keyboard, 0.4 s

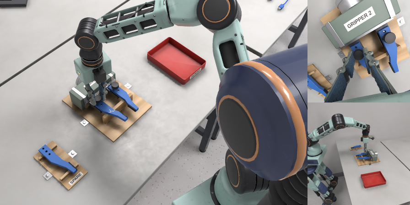R -146 907 683, 0 100 0, 82 0 57, 24. Base. Camera 1845, 4 81 59, 100 -5 0

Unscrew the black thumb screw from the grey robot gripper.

> r4 q24 x9
